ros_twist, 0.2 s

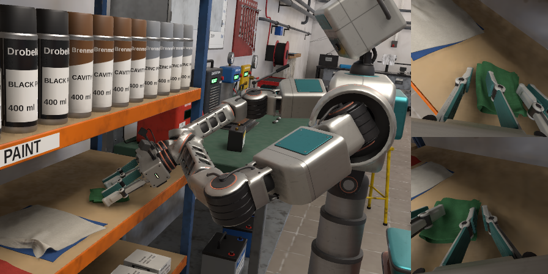R 727 257 944, 66 56 -51, 68 -73 7, 13. L 670 357 943, 72 39 -58, 55 -83 11, 32. Camera 71 1442 1424, 28 -93 -23, -95 -31 9

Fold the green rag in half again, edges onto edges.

right_twist: {linear: {x: 0.000, y: 0.000, z: 0.000}, angular: {x: 0.00, y: 0.00, z: 0.00}}
right_gripper: {position: 0.013}
left_twist: {linear: {x: 0.001, y: 0.001, z: -0.002}, angular: {x: 0.00, y: 0.00, z: 0.00}}
left_gripper: {position: 0.032}
